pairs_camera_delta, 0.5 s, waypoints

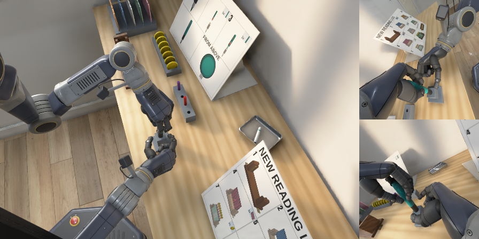R -59 59 926, -11 -60 80, 99 -15 2, 28, tips 16 17 125, 15 76 125, 6 44 74, -10 40 66, -22 40 59. L -66 20 896, 7 54 84, -69 -58 43, 11, tips 14 -33 124, 23 -58 124, 6 -61 125, -10 -42 59, -21 -40 54. Base. Camera 1666, -6 -54 -84

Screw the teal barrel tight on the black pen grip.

R: position x=+4 y=+18 z=-54 rotation rx=+0.0 ry=-0.1 rz=+0.0 grip=-1 thumb thumb_x=+0 thumb_y=+0 thumb_z=+0 index index_x=+0 index_y=+1 index_z=+0 middle middle_x=+0 middle_y=+0 middle_z=+0 ring ring_x=+0 ring_y=+0 ring_z=+0 little little_x=+0 little_y=+0 little_z=+0 | L: position x=+0 y=+1 z=+0 grip=-11 thumb thumb_x=+0 thumb_y=-3 thumb_z=-1 index index_x=+0 index_y=+1 index_z=+0 middle middle_x=+0 middle_y=+4 middle_z=-2 ring ring_x=+0 ring_y=+0 ring_z=-1 little little_x=+0 little_y=-1 little_z=-1 | base forward=+0 left=+0 turn_left=-0.1
